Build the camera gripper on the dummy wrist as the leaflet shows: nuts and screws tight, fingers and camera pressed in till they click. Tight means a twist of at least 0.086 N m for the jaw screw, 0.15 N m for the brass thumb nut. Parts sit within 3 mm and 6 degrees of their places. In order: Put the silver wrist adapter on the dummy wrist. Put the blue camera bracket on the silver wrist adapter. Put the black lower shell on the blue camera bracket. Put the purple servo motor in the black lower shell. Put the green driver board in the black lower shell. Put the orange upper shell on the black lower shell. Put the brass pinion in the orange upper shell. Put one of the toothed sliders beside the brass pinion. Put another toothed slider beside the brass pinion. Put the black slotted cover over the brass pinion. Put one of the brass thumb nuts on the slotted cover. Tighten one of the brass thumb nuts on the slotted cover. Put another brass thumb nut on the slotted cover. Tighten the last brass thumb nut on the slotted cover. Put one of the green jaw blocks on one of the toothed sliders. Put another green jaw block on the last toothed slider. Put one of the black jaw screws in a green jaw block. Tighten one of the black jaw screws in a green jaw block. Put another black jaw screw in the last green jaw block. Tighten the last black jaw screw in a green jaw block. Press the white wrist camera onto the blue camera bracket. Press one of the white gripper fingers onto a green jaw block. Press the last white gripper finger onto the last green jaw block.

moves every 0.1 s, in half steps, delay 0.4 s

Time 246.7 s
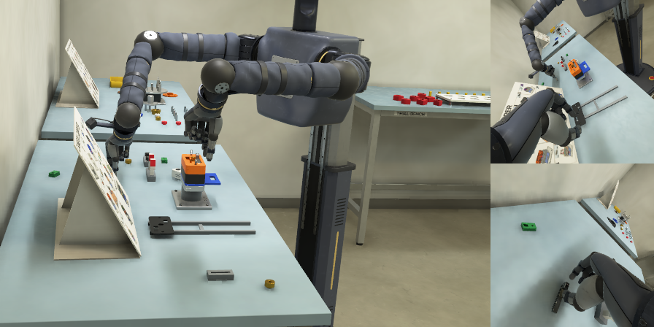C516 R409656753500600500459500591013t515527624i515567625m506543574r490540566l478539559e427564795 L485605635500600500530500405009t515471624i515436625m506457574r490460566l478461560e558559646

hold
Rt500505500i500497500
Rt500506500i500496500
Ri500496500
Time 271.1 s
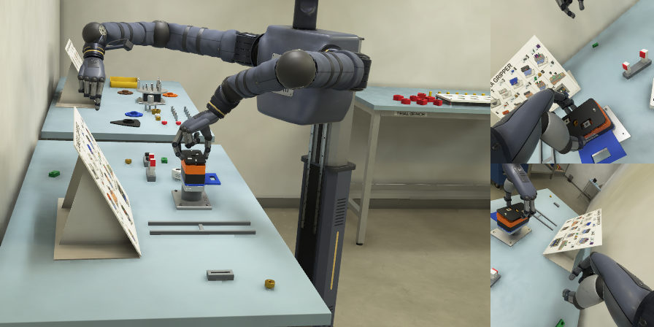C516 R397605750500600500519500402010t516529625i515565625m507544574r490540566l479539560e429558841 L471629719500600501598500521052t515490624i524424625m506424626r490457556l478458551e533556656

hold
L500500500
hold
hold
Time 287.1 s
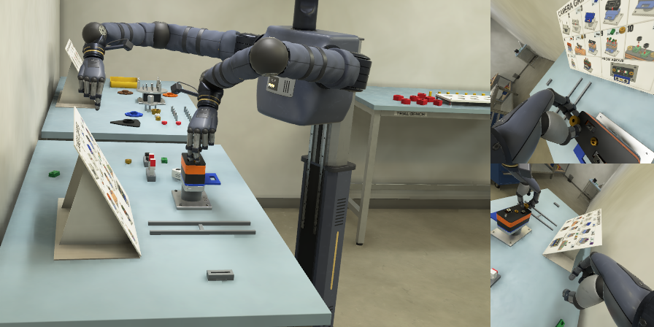C516 R397605750500600500519500402010t516529625i515565625m507544574r490540566l479539560e429559841 L474627707502600499520500598014t515468624i524439625m506438625r490457556l478458551e518551669

L503500497500612500500
L502500495500612500500e590480457
L502502495500610500500
L502502495502602499500e546450496
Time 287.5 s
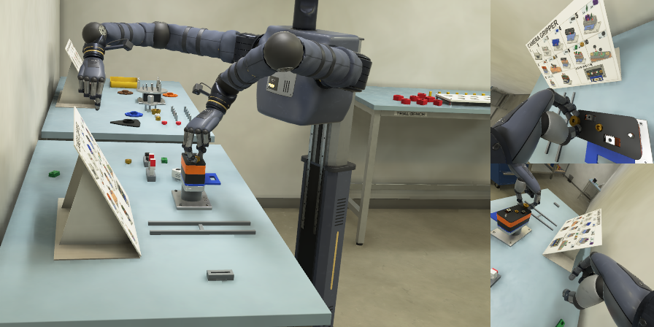C516 R397605750500600500519500402010t516529625i515565625m507544574r490540566l479539560e429559841 L474627707502600498571500571014t515468624i524439625m506439625r490457556l478458551e528546661

L500502496502588499500
L498500496500560500500
L498500496500534500500e482448534
L501502497502522499500e478456535
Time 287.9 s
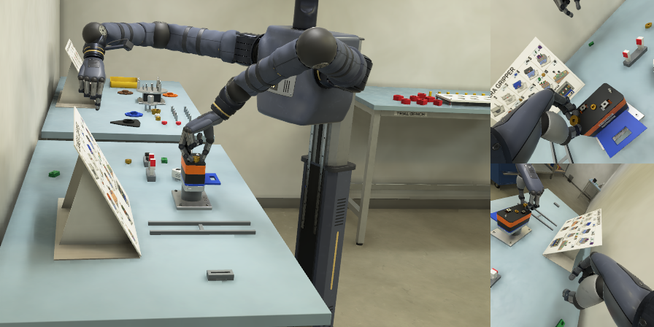C516 R397605750500600500519500402010t516529625i515565625m507544574r490540566l479539560e429559841 L475627707500600496600500496014t516468624i524439626m506439625r490457556l478458551e546541653

L498500494500518500500e478464531
L495500493498516501500e495494504
L496500495500526500500t498490497i499506498m500505498e524554459
L496500495502540499500
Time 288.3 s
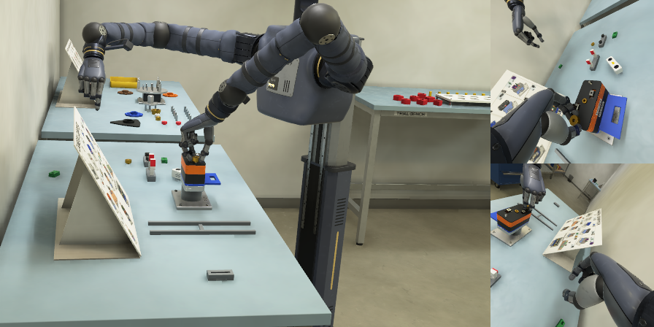C516 R397605750500600500519500402010t516529625i515565625m507544574r490540566l479539560e429559841 L475627707499600497587499450014t516468624i524439626m506439625r490457556l478458551e545528658

L498500494502554499500
L497500493500570500500e514612461
L496500495500586500500e482590488
L495500498499600498500
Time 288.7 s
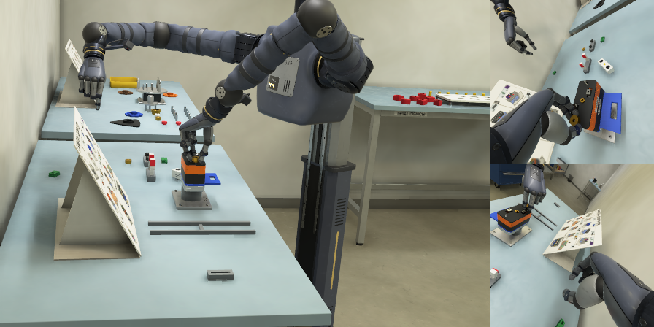C516 R397605751500600500519500402010t516529625i515565625m507544574r490540566l479539560e429559841 L475627707498600496578499438014t517468624i524439626m506439625r490457556l478458551e544528659

L495500498499608498500e430552525
L494500496501612497500
L495500498501610497500e416520549
Re500494500 L496502500499602498500t498492498i499509498
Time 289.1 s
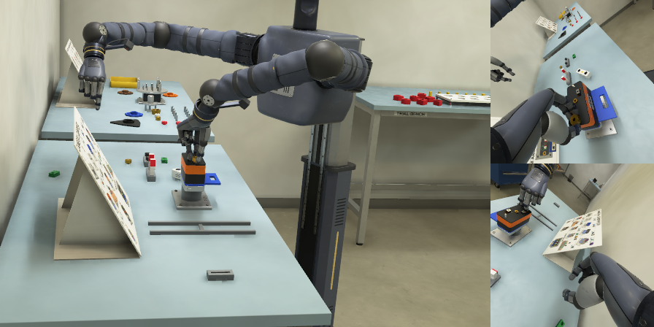C516 R397604750500600500519500402010t516529625i515565625m507544574r490540566l479539560e429559841 L474627706497600498539499408014t516467624i524437626m506439625r490457556l478458551e547550650

L496500500499588498500
L497500499499570498500
L497502499500550500500
L497500497498532501500
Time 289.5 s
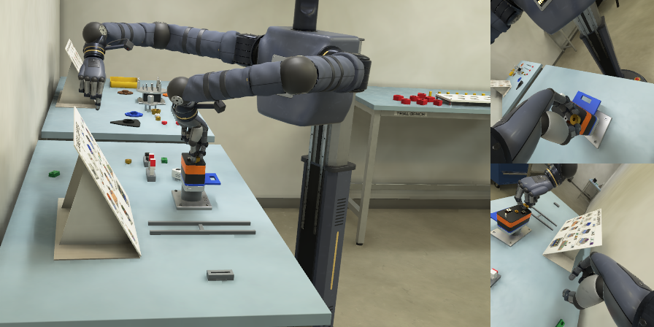C516 R397604750500600500519500402010t516529625i515565625m507544574r490540566l479539560e429560841 L474627706497600501461500408014t515467624i524437626m506438625r490457556l478458551e532559657

L497500497497520499500
hold
hold
hold
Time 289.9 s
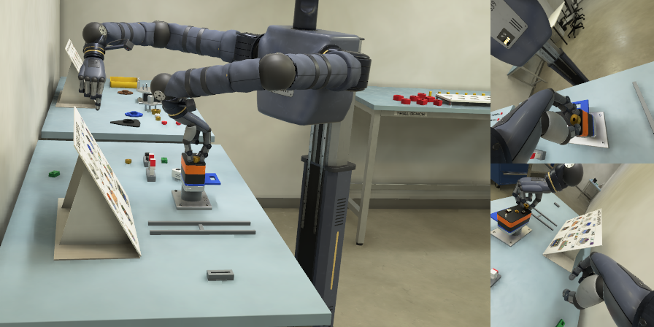C516 R397605750500600500519500402010t516529625i515565625m507544574r490540566l479539560e429559841 L474627707498600503420500441014t515467624i525437626m506439625r490457556l478458551e521560664

Lt500494498i498507497
Lt500497499i499503499m500502499
Lt500501500i500499500m500499500
L497500499498498501500t500502500i500498500m500498500
L500496500497494499500t500503500i500497500m500497500
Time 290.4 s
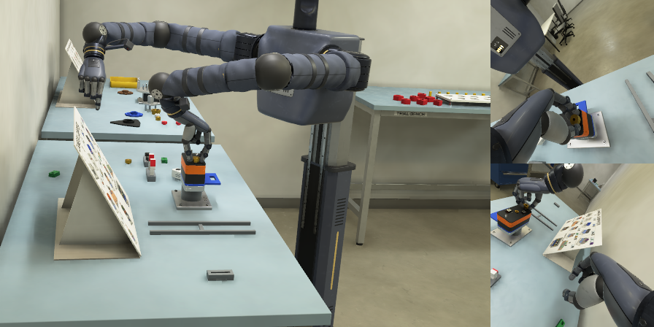C516 R397604750500600500519500402010t516529625i515565625m507544574r490540566l479539560e429559841 L474627707498600502414500448014t514467624i525437626m506438625r490457556l478458551e520560666

L504492500497486497500t500505500i500497500m500497500
L505490502497466497500i500497500m500497500
L503488501497442499500m500499500r500501502l500501501e535492470
L502490499500416500500i499500499r500502506l501502505e554486457
L503492497500396500500t501501500r500501504l500502504e575486446
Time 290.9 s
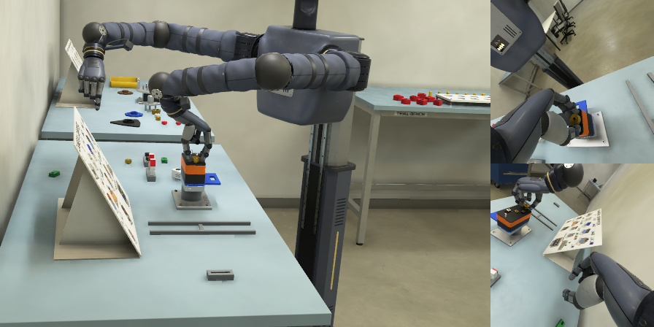C516 R397605750500600500519500402010t516529625i515565625m507544574r490540566l479539560e429559841 L474627707499600501416500446020t514469624i525434626m506435625r490457556l478458551e520559666

L503496497501386502500i499501500r500503504l501502504e590488442
L502496499501384502500r500502504l500501504e592476450
L504500500503388501500m501500500e581460465
L503500501503392501500i500501500
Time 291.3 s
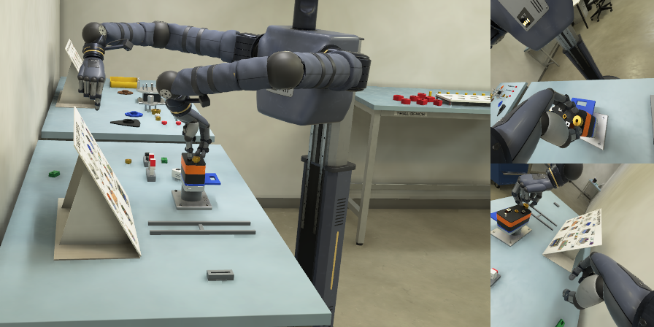C516 R397605750500600500519500402010t516529625i515565625m507544574r490540566l479539560e429559841 L474625707500600499452499412025t514472624i525432626m506433625r490459559l478460554e527557660

L501498502501406502500r500500502l501500502
L502498504501422502500e516412517
L501498502501442502500r500499501
L501498502501464502500r500499501
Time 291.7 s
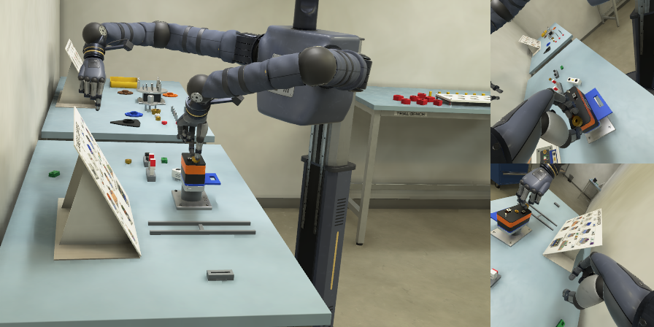C516 R397605750500600500519500402010t516529625i515565625m507544574r490540566l479539560e429559841 L475624706500600499533499405025t515473624i524433626m506433625r490461564l478461558e544552651

L500500500500478500500
L500500500500482500500
L500500500500484500500
L500500500500484500500e474444546
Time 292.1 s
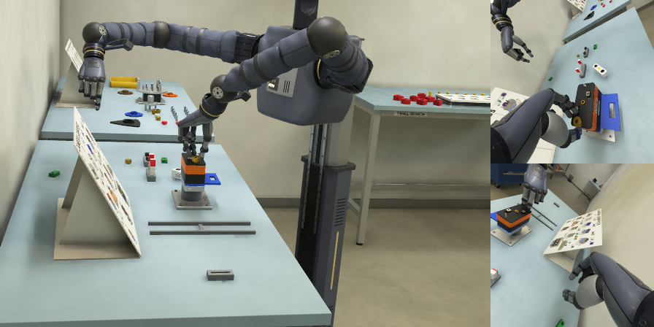C516 R397605750500600500519500402010t516529625i515565625m507544574r490540566l479539560e429559841 L475624707500600499575500434025t515473624i524433626m507433625r490460566l479461560e549535653

L503502503500482500500e485470526
L504502505499476498500e522540465
L502500499500468500500e541586433
L498498490501464502500e537586443
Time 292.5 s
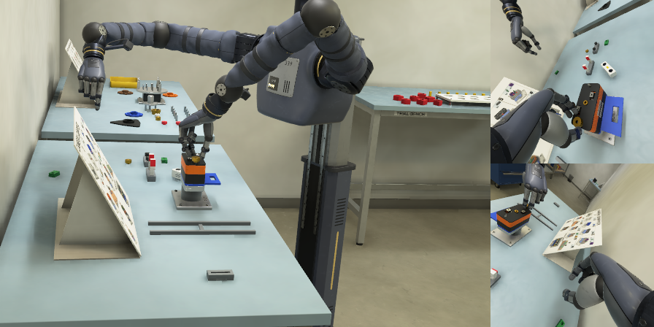C516 R397605750500600500519500402010t516529625i515565625m507544574r490540566l479539560e429559841 L475624707500600500583500445025t515473624i524433626m507433625r490460566l479461560e545524660

L499498494501464502500e522564465
L501500502500450500500
L498498505498426501500
L497500503498406501500e448534511
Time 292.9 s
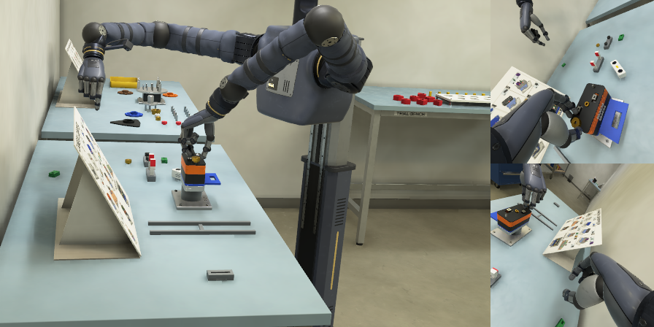C516 R397605750500600500518500402010t516529625i515565625m507544574r490540566l479539560e429559841 L475624707500600500592500461025t515473624i524433626m507433625r490460566l479461560e548529656

L498500501500394500500
L499502503500390500500e406512545
L499504503500396500500
L499506503498410501500e420516552
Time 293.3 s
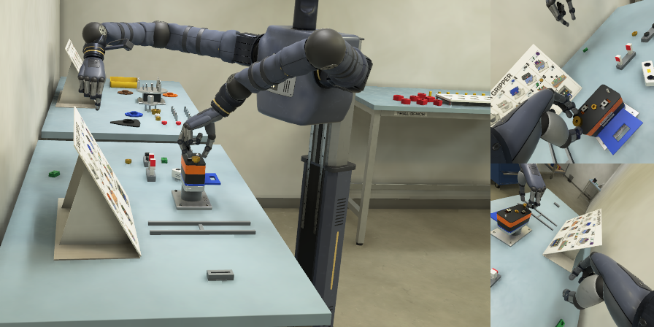C516 R397605750500600500519500402010t516529625i515565625m507544574r490540566l479539560e429559841 L475624707500600499600500505025t515473624i524433626m507433625r490460566l479461560e549542651

L502510504499428498500e437504546
L503512501499446498500e454500539
L502510499499466498500
L502506499499480498500
